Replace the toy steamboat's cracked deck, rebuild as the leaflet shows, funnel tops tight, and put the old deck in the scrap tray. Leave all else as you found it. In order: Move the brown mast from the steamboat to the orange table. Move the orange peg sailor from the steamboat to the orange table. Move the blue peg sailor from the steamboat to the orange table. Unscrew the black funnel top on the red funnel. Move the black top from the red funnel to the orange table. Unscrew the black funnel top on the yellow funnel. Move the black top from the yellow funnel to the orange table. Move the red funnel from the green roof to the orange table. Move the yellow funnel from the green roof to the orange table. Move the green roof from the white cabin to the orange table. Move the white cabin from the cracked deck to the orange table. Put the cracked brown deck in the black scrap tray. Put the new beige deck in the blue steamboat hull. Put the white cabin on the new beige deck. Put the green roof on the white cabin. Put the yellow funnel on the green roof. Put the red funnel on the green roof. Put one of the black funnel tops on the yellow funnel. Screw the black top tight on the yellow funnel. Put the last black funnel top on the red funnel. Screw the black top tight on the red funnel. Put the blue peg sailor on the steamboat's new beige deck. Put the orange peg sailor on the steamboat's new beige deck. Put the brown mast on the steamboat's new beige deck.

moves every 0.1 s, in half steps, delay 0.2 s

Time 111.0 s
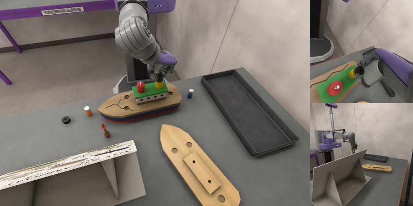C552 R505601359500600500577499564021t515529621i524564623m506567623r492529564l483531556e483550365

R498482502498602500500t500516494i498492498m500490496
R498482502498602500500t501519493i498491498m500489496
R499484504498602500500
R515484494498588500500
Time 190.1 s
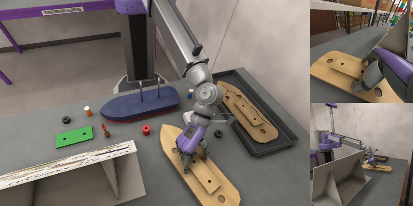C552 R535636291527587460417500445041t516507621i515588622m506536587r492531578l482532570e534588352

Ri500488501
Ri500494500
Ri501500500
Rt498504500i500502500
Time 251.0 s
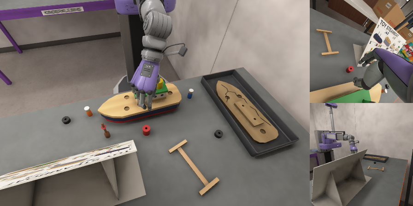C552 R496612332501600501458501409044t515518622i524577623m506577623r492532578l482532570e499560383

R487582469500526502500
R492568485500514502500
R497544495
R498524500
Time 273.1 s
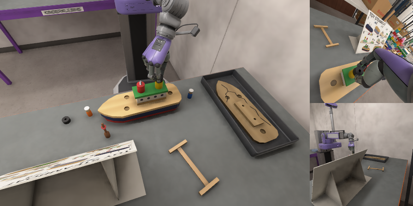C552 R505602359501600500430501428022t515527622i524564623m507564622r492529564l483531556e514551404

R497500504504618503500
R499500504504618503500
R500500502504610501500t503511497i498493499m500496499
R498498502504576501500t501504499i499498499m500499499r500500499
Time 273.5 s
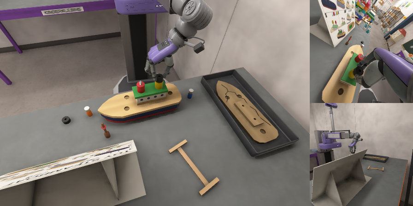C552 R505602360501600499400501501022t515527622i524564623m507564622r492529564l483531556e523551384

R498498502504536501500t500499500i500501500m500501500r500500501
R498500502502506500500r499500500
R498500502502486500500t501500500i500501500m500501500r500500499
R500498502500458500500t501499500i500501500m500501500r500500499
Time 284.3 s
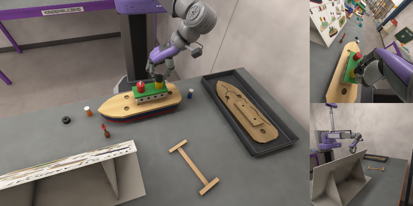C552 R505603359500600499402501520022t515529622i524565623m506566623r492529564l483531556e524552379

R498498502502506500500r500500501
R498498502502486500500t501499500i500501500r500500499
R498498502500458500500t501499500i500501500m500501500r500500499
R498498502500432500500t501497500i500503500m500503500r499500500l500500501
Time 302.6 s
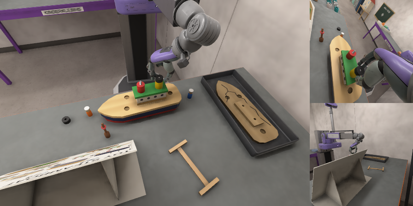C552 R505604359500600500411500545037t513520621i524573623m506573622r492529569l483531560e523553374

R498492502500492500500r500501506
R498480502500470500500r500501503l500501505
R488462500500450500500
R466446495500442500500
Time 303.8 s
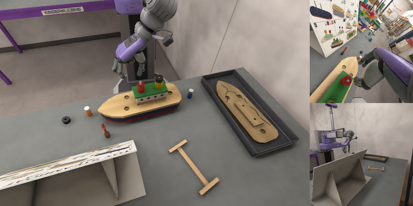C552 R475597352501600501411501454041t514519622i523575623m506575622r492531578l482532570e490547393

R387534474496432499500
R387536474498432500500
R387538474498432500500
R389542474496432499500
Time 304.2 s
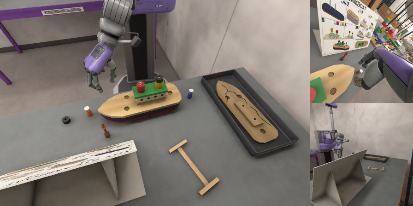C552 R453603346500600501443501418041t514519622i523575623m506575622r492531578l482532570e463553396

R391544474496434499500
R393552475498436500500
R397558475498438500500
R404570478498442498500
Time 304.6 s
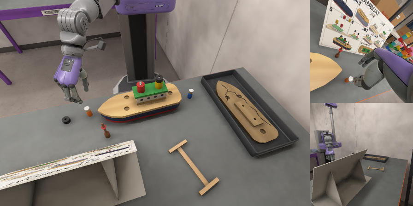C552 R431612341500600501486501401041t514519622i523575623m506575622r492531578l482532570e435561392

R418576481498450498500
R439580486498464500500
R465572492500478500500
R486550498500490500500
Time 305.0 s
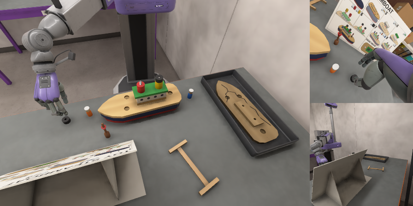C552 R413626337500600500524500403041t514519622i523575623m506575622r492531578l482532570e412574385

R496528501
hold
R500502502
hold
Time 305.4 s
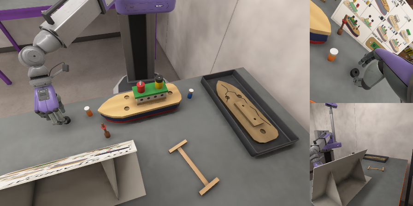C552 R410636336500600500530500405041t514519622i523575623m506575622r492531578l482532570e409580384

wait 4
R502498500
hold
hold
hold
R502508502
R502518502
R502524500
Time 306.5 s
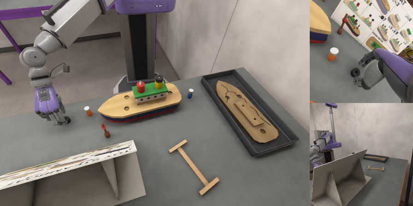C552 R410636336500600500530500405041t514519622i523575623m506575622r492531578l482532570e409581384

R502520500t501503500
R500512500t501506500i500497501m500496501
hold
R500500502t500505499i500496500m500496500
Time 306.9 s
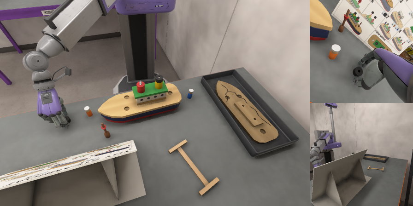C552 R411641336500600500530500405040t515520622i523575623m506575622r492531578l482532570e410585383

Rt500505500i500494500m500495500
Ri500492500m500494500
Rt500503500
Ri500494500m500495500
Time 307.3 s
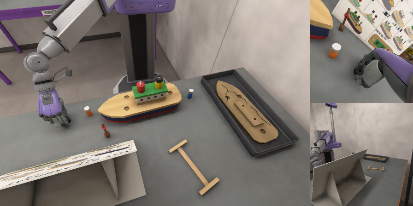C552 R411641336500600500530500405027t515527622i523569623m506569623r492531578l482532570e410585383

Rt500503499m500499499
Rt501509497i500494499m500497498r500499497l501500499
Rt501515496i499493499m500495498r500499496l501499496
Rt502516495m500494498l502499496
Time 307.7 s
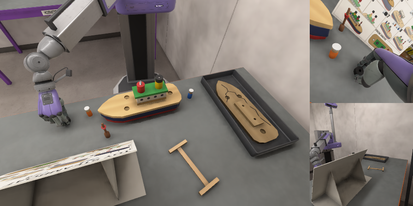C552 R411641336500600500530500405024t515526622i524565623m506566623r492531578l482532570e410585383

Ri498491498r500499496l502499496
Rm500494498r500499496l501499496
R504488503r500499496l501499496
R510470504500498500500r500499496l501499496
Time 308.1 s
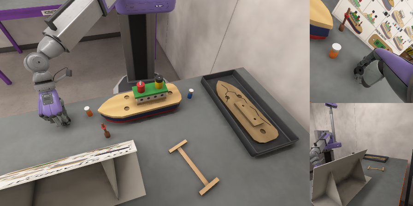C552 R411641336500600500530500405022t515528622i524565623m506565623r492530574l483531565e410585383

R527448506500492500500r500499496l501500496
R553432513500486500500
R576424520500480500500r500499496
R588424522500476500500r500499496l500500498
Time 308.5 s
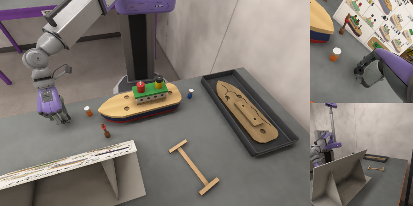C552 R414634337500600500533500406022t515528622i524565623m506565623r492529570l484530560e413577384

R593428525500474500500
R595434524500474500500
R599436524500474498500r500500497l500501499
R601438524500474498500
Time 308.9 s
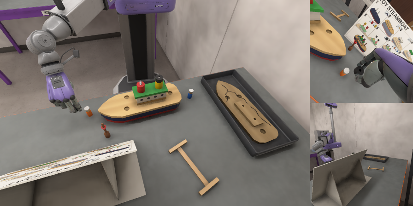C552 R431620341499600500548500412022t515528622i524565623m506565623r492528567l484530557e426565387

R601438526500472498500
R601440526500472498500
R601442526500472498500
R603444525502472498500t503514496r500501498
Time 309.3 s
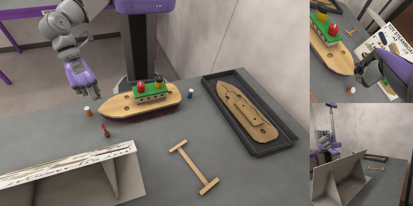C552 R452608346499600500563500423022t515529622i524565623m506565623r492528565l483531556e440555389

R603446525502472498500
R605450525500470498500
R601466526500468498500
R588492522500464498500
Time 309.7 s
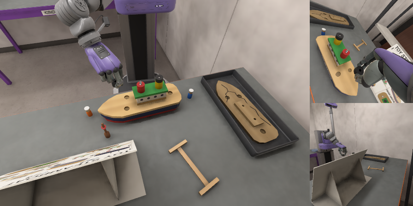C552 R472597350499600500577501436022t516528622i524565623m506565622r492529564l483531556e455546390

R562510516500446498500
R531512507502420498500
R508508501502402500500
R498508500500394498500
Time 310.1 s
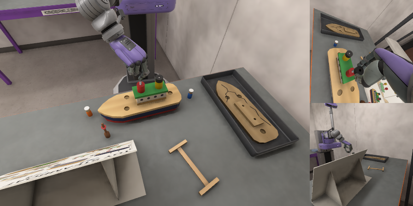C552 R488596354499600500593500463022t516528622i524565623m506565622r492529564l483531556e463546384

R498508500500394498500
R498508500502400498500
R498506500502416500500
R498502500502442500500t501514495m500496498
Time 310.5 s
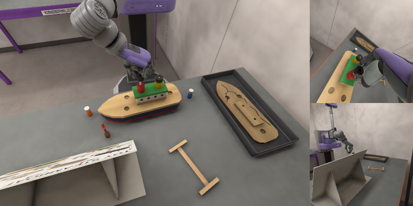C552 R488597354500600499595501533022t516528622i524565623m506565622r492529564l483531556e466547365

R498500500502468500500
hold
hold
hold
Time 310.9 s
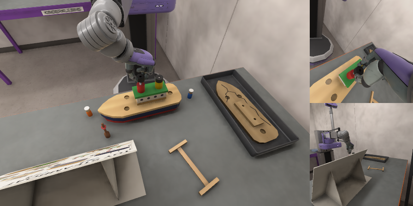C552 R488598354500600500577500564022t516529622i524565623m506565622r492529564l483531556e470548359

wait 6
R497498504
hold
hold
hold
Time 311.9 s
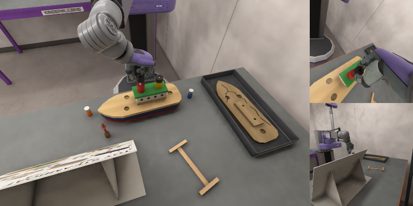C552 R488598354500600500577500564022t516529621i524565623m506565622r492529564l483531556e470548359

hold
R498500502500498500500
hold
R498504502500496500500
R498506502500496500500
R500508502500494500500
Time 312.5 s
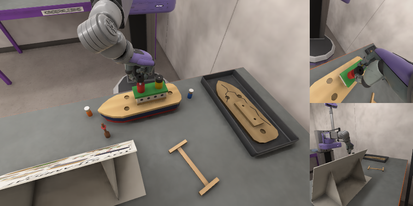C552 R488599354500600500576500565022t516529621i524565623m506565622r492529564l483531556e470548358

R500510502
R500510502500494500500
R498510502500494500500
R498508502500494500500
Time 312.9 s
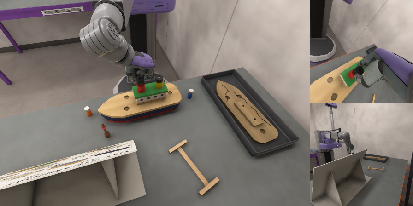C552 R488601354500600500574500568022t516529621i524565623m506565622r492529564l483531556e471551358

R498508502500496500500
R498498502500500500500
hold
hold
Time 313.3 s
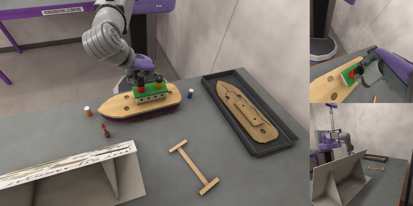C552 R488602354500600500572500570022t515529621i524565623m506565622r492529564l483531556e471552357

Rt501513496i498489497m501495499
hold
hold
R497498504500546500500
R498498502500590500500
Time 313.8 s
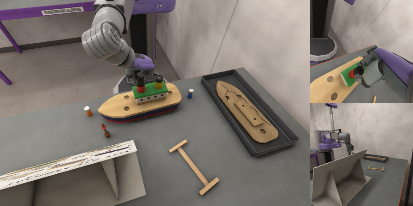C552 R488602354500600500572500569022t515529621i524565623m506566623r492529564l483531556e471552357

R498498502498614500500
R498498502498618500500t504513496i498490498
R496498501498618500500
R496498501498620500500
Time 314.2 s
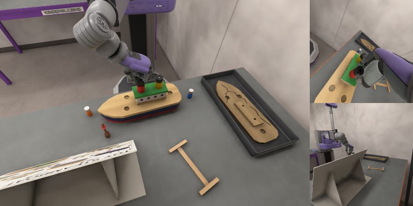C552 R488602354499600501600501508022t513529621i524565623m507566623r492529564l483531556e463551373

R496498501498620500500
R496498501498620500500
R495498503498620500500
R497500504498618502500
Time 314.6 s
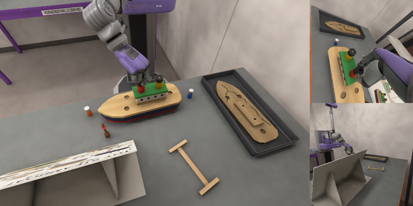C552 R488602354500600502574501432022t515529621i524566623m507566623r492529564l483531556e466551394

R497500504498616502500
R497498504498618502500t503512497i498487497m499494498
R498498502498618502500
R498498502497618504500
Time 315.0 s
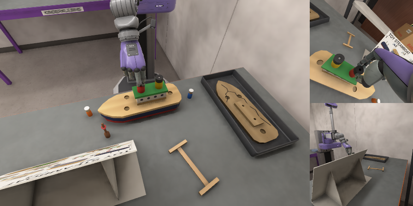C552 R487602354501600501502501400021t515530621i524567623m507566623r492529564l483531556e481551406

R498498502499618504500
R498498502499620504500
R498498502500620502500
R498498502500620502500i499489498m500498500
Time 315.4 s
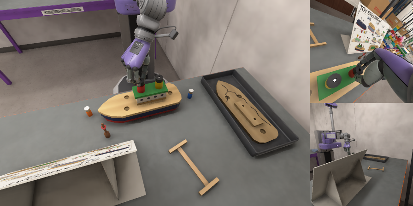C552 R487602354501600500429501430021t516529622i524566623m506564622r492529564l483531556e498551401

R498500502502618502500
R498500500502620502500
R498500500502618502500
R498500500502612500500t503511497i498493499
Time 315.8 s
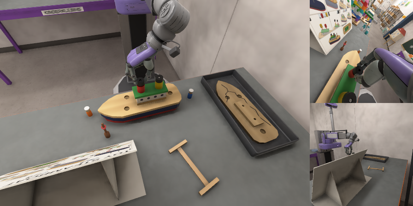C552 R488602355501600499400501503021t515528622i524564623m506563623r492529564l483531556e509551382

R498498502502576500500t502504499i499498500m500499500r500500499
R496498501502538500500t501500500i500501500m500501500r500500501
R498500502502506500500t502500500r499500500
R498500500502486500500t502500500i500502500m500501500r500500499
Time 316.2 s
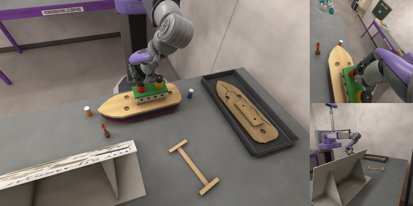C552 R488602355499600499416500555023t514526622i524564623m506564623r492529564l483531556e507551368

R498500502502458500500t502500500m500502500r500500499
R498498502500432498500t501497500i500503500m500503500
R498498502500406500500t501494500i500508500m500508500r500500503l500499504
R498498502500390500500t500494500i500508500m500508500r500499505l500500505
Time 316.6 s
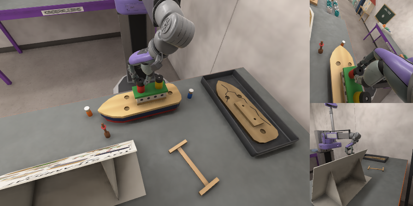C552 R488602354500600500405500532027t515525622i524567623m506566623r492529564l483531556e509552373

R499498504500382500500t500497499i500505499r499502509l499500510
R499498504498378500500t499501500r499502507l500500506
R498498502498378500500r499501504l500500506
R498498502498378500500r500501503l500500504
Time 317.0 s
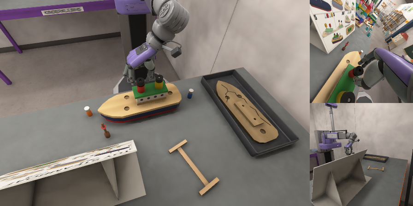C552 R488603354500600501410501456038t515520622i524573623m506574623r492530573l482531564e505552394

R498498502498378498500r500501503
R497496504496380497500
R498496502496380497500r500501502l500501502
R498496502498380498500
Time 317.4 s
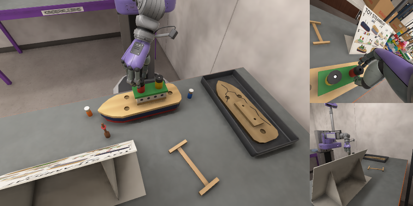C552 R488603355499600502473501404037t515522622i524574623m506574623r492531577l482531568e489551406

R496498499498380498500l500501502
R496498497499378496500l500501502
R498498498499378496500
R500496500501378496500l500501501
